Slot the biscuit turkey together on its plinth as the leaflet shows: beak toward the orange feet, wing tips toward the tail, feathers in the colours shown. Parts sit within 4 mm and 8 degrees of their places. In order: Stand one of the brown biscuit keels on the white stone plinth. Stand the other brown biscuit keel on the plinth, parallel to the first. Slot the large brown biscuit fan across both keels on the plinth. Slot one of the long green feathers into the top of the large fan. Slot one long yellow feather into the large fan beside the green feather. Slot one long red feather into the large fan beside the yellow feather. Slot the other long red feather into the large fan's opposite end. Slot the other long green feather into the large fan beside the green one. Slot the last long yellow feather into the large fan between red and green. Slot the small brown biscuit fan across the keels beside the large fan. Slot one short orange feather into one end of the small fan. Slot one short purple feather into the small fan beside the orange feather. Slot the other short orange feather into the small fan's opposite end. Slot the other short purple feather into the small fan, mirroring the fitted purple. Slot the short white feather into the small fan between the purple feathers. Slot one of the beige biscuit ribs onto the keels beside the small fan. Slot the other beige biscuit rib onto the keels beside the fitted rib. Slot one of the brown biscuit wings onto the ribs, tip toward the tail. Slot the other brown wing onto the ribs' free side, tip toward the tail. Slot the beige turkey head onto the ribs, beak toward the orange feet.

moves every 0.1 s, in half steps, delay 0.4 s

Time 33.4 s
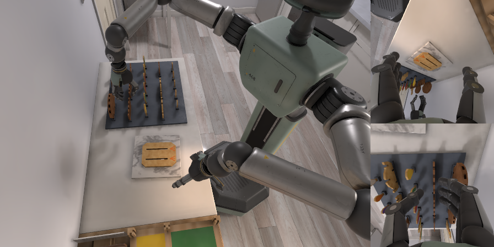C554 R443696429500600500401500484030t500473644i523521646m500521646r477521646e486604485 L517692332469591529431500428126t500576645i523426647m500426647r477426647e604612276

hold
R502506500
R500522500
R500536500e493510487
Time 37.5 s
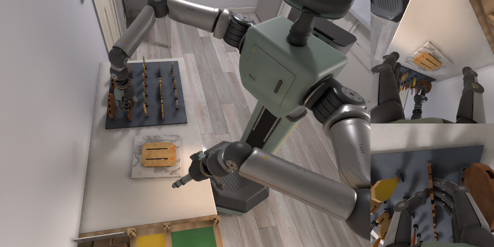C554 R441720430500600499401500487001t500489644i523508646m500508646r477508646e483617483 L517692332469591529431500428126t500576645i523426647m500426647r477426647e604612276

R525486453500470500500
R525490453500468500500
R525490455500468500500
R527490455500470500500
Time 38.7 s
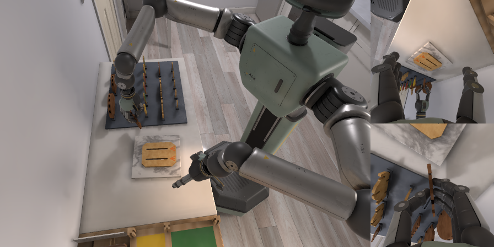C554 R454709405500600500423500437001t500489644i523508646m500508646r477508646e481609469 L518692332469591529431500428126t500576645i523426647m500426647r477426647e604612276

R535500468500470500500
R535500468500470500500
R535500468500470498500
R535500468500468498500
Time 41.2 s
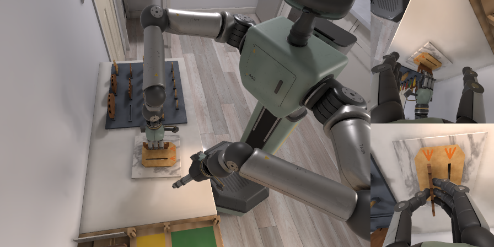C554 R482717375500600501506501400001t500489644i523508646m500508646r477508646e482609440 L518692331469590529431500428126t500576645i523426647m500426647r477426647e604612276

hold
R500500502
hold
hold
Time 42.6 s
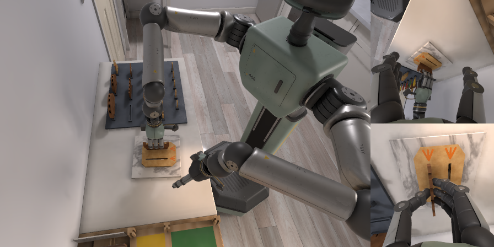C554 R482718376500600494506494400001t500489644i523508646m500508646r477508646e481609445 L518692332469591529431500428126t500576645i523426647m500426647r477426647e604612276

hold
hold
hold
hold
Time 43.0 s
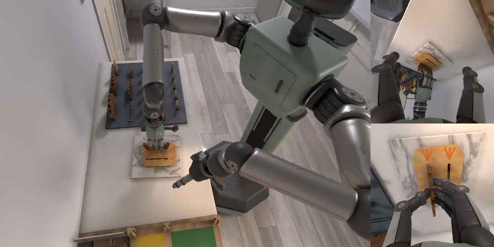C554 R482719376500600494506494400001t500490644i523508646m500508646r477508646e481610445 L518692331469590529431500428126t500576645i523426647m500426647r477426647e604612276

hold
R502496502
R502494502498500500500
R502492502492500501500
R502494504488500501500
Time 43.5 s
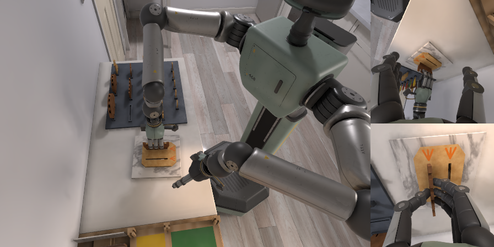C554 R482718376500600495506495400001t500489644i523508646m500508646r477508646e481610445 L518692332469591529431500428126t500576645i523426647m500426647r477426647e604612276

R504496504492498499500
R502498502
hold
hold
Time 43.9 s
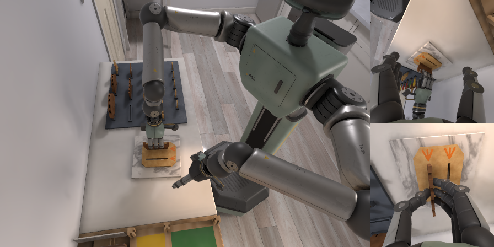C554 R482718376500600492506492400001t500489644i523508646m500508646r477508646e481609447 L518692331469590529431500428126t500576645i523426647m500426647r477426647e604612276

hold
Rt500512495
hold
hold
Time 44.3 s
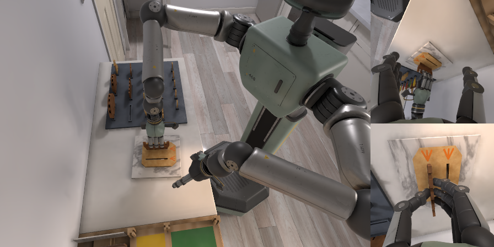C554 R482717376501599488507488401001t500489644i523508646m500508646r477508646e481610450 L518692332469591529431500428126t500576645i523426647m500426647r477426647e604612276

R500500500
R500502500500502500500
R500502502
R502504502
R502504502
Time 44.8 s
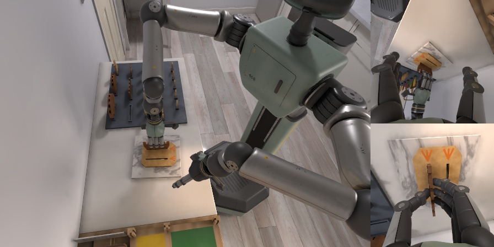C554 R482717376501599489507489401001t500489644i523508646m500508646r477508646e481610450 L518692332469591529431500428126t500576645i523426647m500426647r477426647e604612276

R502506502
R502508504
R500498502
R502498502
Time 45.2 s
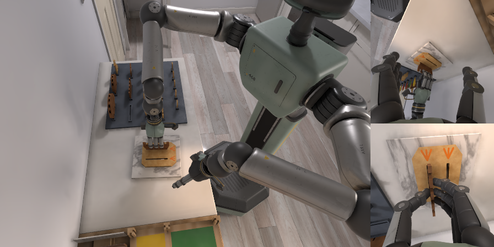C554 R482718376501599489506489401001t500489644i523508646m500508646r477508646e481610450 L518692331469591529431500428126t500576645i523426647m500426647r477426647e604612276

hold
hold
hold
hold
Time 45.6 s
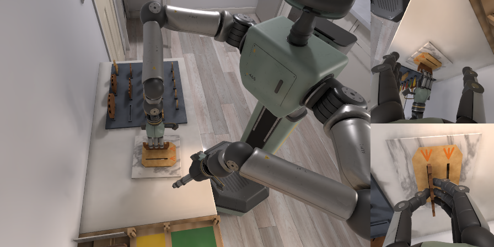C554 R482718376501599489506489401001t500489644i523508646m500508646r477507646e481611450 L518692332469590529431500428126t500576645i523426647m500426647r477426647e604612276

hold
R502498502500500502500
hold
hold
hold
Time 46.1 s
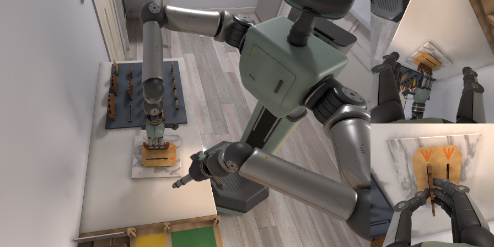C554 R482718376501599489506489401001t500489644i523508646m500508646r477507646e481611450 L518692332469591529431500428126t500576645i523426647m500426647r477426647e604612276

hold
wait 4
R502496502
R502492502
R500492502502498500500
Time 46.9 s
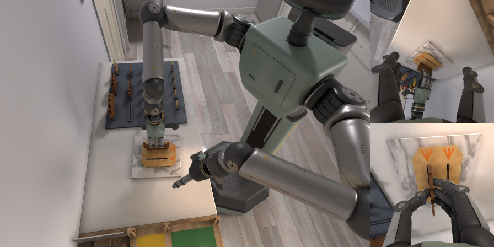C554 R482718376500599489506489401001t500489644i523508646m500508646r477507646e481610450 L518692331469591529431500428126t500576645i523426647m500426647r477426647e604612276

R500496502504498500500
R500500500
R500502500
hold
hold
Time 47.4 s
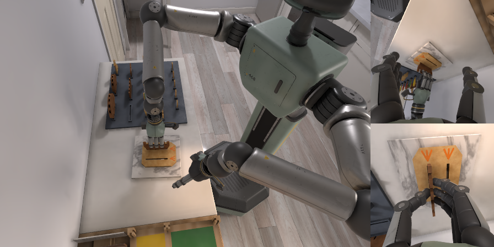C554 R482717376500599489506489401001t500489644i523508646m500508646r477507646e481610450 L518692332469591529431500428126t500576645i523426647m500426647r477426647e604612276

hold
R502498502
hold
hold
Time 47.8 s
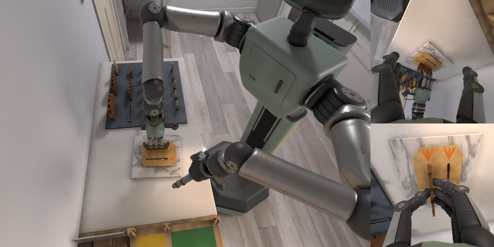C554 R482718376500600491507491401001t500489644i523508646m500508646r477507646e481610448 L518692331469591529431500428126t500576645i523426647m500426647r477426647e604612276

hold
hold
hold
R502498502498500500500
hold
R502498500498500498500
R502498500
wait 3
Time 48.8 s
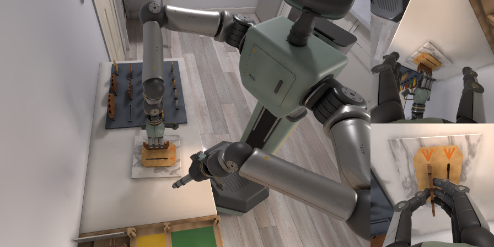C554 R482718376500599490507490401001t500489644i523508646m500508646r477507646e481610449 L518692331469591529431500428126t500576645i523426647m500426647r477426647e604612276

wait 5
R500498502500500502500
hold
R502500502
R502502502
R500502502
hold
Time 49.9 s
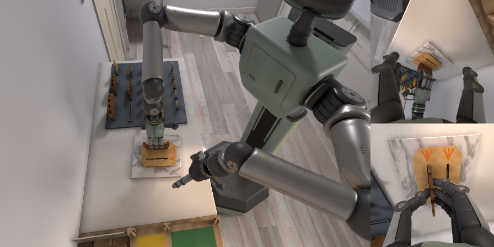C554 R482718376501599489507489401001t500489644i523508646m500508646r477507646e481610449 L518692331469591529431500428126t500576645i523426647m500426647r477426647e604612276

R502500502
R502502502
R502504502
R502504502
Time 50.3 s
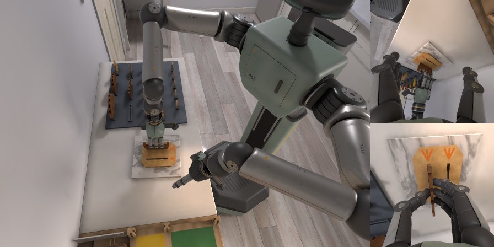C554 R482718376500599489507489401001t500489644i523508646m500508646r477507646e481611449 L518692331469591529431500428126t500576645i523426647m500426647r477426647e604612276

R502504502
R500504502
R500506502
R500504502
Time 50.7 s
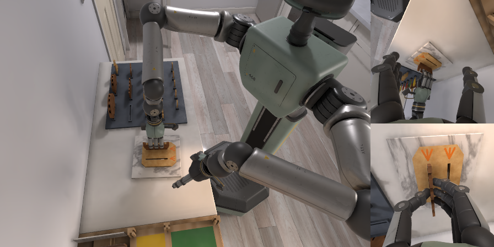C554 R482719376500599489507489401001t500489644i523508646m500508646r477507646e481611449 L518692331469591529431500428126t500576645i523426647m500426647r477426647e604612276

R500504502
R502502502
R502500502
hold
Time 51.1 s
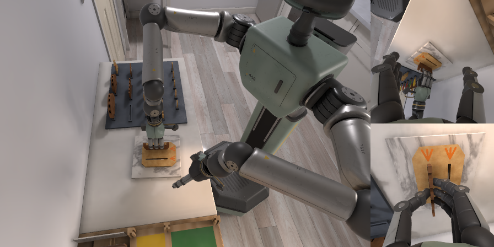C554 R482720376500599489507489401001t500489644i523508646m500508646r477507646e480612449 L518692331469591529431500428126t500576645i523426647m500426647r477426647e604612276

hold
hold
R502502502
hold
R500504502
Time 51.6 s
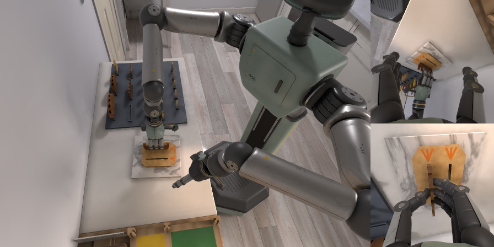C554 R482721376500599489507489401001t500489644i523508646m500508646r477507646e480612449 L518692331469591529431500428126t500576645i523426647m500426647r477426647e604612276

hold
R500498502
hold
Rt500512495m500494498r500491495
R502500502
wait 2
Rt500511496i500493498r500492497
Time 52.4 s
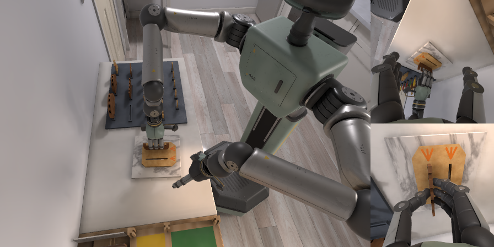C554 R481721376501599490507489401001t500489644i523508646m500508646r477507646e480612449 L518692331469590529431500428126t500576645i523426647m500426647r477426647e604612276

Rt500505498i500497499m500497499r500496498
Rt500499500i500500499m500501500r500501500
Ri500501500
Rt500499500m500501500
Rt500499500i500501500m500501500r500501500
Rt500498500i500502500m500502500r500502500
Rt500494500i500507500m500506500r500507500
Rt500490500i500510500m500510500r500510500
Rt500492500i500509500m500509500r500509500
hold
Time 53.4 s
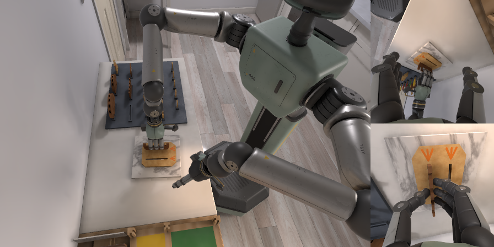C554 R482721376500599489507489401005t500487645i523510646m500510646r477509646e480612449 L518692331469591529431500428126t500576645i523426647m500426647r477426647e604612276

Rm500503500
hold
hold
R502482502
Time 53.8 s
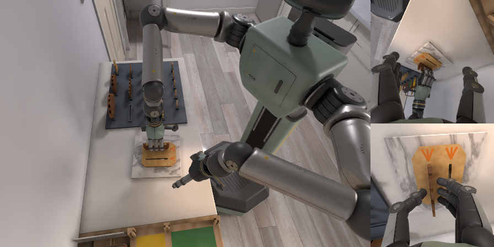C554 R482721376500599489507489401022t500479645i523519646m500519646r477519646e480612449 L518692331469591529431500428126t500576645i523426647m500426647r477426647e604612276

R502462504
R499448508500504500500
R494444517500508500500
R483452530502516500500
R475466543504524498500
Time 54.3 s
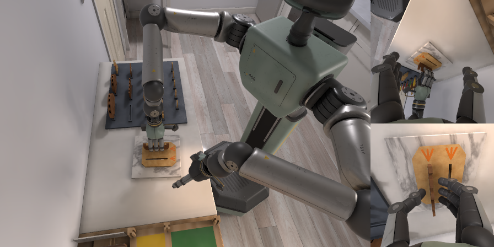C554 R482720376500599490507490401026t500477645i523521646m500521646r477520646e480612449 L518692331469591529431500428126t500576645i523426647m500426647r477426647e604612276

R471478551506528497500e503488532
R468480554506532497500
R470480556506532499500
R470480556506530499500
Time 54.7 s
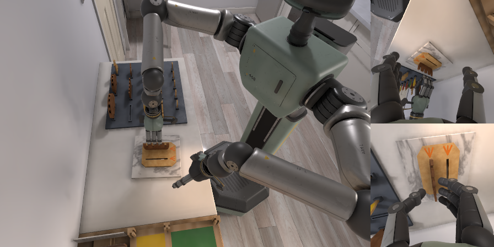C554 R480709380499599490500490401026t500477645i523521646m500521646r477520646e481606455 L518692331469590529431500428126t500576645i523426647m500426647r477426647e604612276

R468480556506530499500
R468482554506530497500
R469482552506530497500e505492526
R469482552506530499500
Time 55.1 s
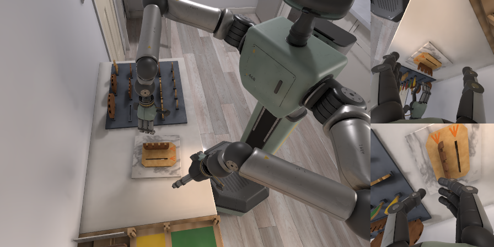C554 R473705391499600494477494403026t500477645i523521646m500521646r477520646e482604464 L517692332469590529431500428126t500576645i523426647m500426647r477426647e604612276

R470484556504530500500
R469490564502530500500
R467494568502530500500
R467496570502530500500e511506541
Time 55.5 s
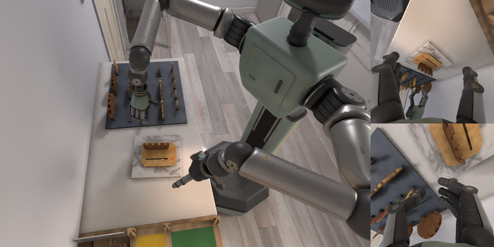C554 R466701403500600498456498410026t500477645i523521646m500521646r477520646e483604472 L518692332469591529431500428126t500576645i523426647m500426647r477426647e604612276

R467496570500530500500
R467496570500532502500
R467498568500530502500
R465498568500530500500
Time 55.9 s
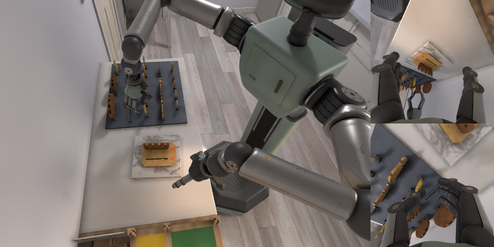C554 R459699416500600500436500423026t500477645i523521646m500521646r477520646e485605482 L518692332469591529431500428126t500576645i523426647m500426647r477426647e604612276

R463498570502532500500e511504527
R463496568502530500500
R465496566500530500500
R471498568500530502500
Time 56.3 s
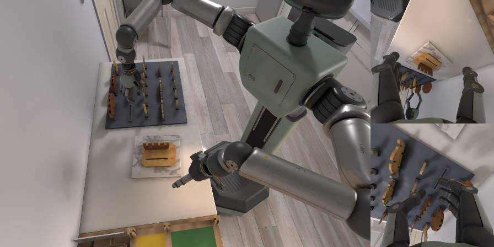C554 R451698432500600499420500439026t500477645i523521646m500521646r477520646e489607492 L518692332469591529431500428126t500576645i523426647m500426647r477426647e604612276

R475504569500530504500
R481508568501528506500
R491512561499524508500
R496512551499520508500
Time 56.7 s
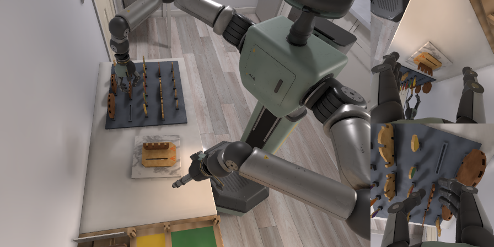C554 R443698447501600499409500460026t500477645i523521646m500521646r477520646e491609499 L517692332469591529431500428126t500576645i523426647m500426647r477426647e604612276

R498508538499514506500
R499504526500510504500
R501502512500506504500
hold
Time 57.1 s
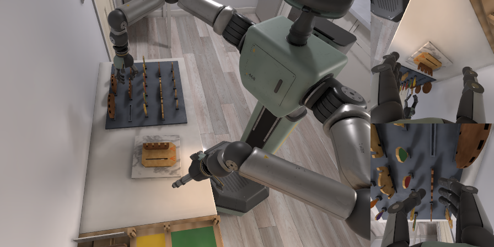C554 R438700461497600499402497480026t500477645i523521646m500521646r477520646e496614508 L517692332469591529431500428126t500576645i523426647m500426647r477426647e604612276

hold
hold
hold
hold
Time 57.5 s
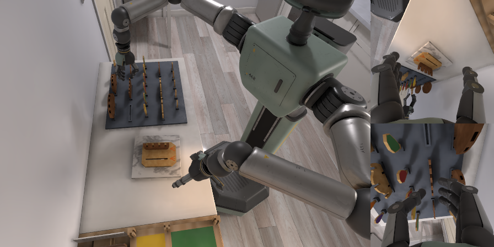C554 R437702468493600499401493488026t500477645i523521646m500521646r477520646e499616512 L517692332469591529431500428126t500576645i523426647m500426647r477426647e604612276

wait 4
R502506502
R502518502
R500532500e493498491
R498542498
R498546498
